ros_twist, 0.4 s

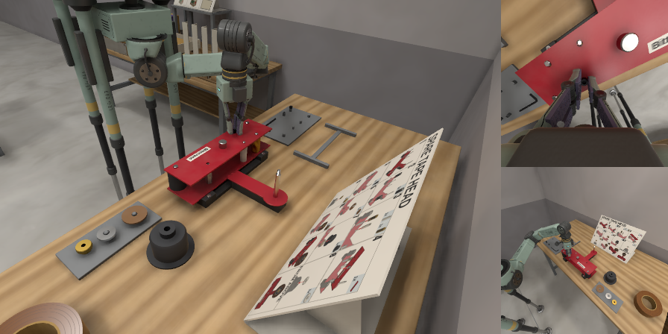R 633 31 108, 0 1 -100, -34 -94 -1, 11. Base. Camera 1178 -444 522, -56 56 -61, 68 73 5

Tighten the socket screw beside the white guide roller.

twist: {linear: {x: 0.000, y: 0.000, z: 0.000}, angular: {x: 0.00, y: 0.00, z: -0.01}}
gripper: {position: 0.025}
cmd_vel: {linear: {x: 0.000, y: 0.000}, angular: {z: 0.000}}
